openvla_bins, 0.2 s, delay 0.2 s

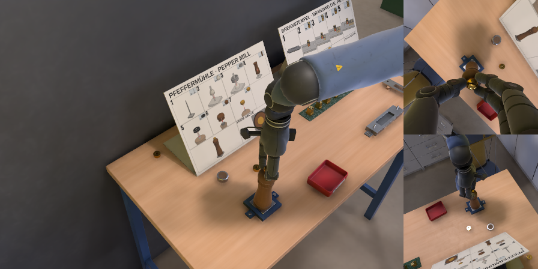R 183 94 1069, 1 69 73, 6 -73 69, 16, tips 0 -20 176, 15 18 178, -15 18 177. Base. Camera 1034, -1 -68 -73

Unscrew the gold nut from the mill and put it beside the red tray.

128 127 130 129 178 178 55 128 125 128 128 131 128 128 133 128 128 128 128
